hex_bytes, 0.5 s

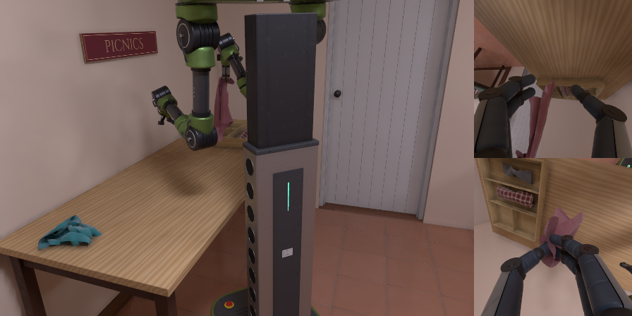R -64 245 1914, -4 94 35, -4 35 -94, 0, tips 0 -8 144, 12 3 146, -12 3 148. L -294 448 1746, 47 76 45, -76 10 64, 54, tips 0 36 145, 12 -35 147, -12 -35 147. Base. Camera 726, -1 34 94, 100 3 0

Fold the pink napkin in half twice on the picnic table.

77482180984973CAB1FFF8008008008008008008008008007836BA7F869D7896E9906800800800800800800800800800800800800
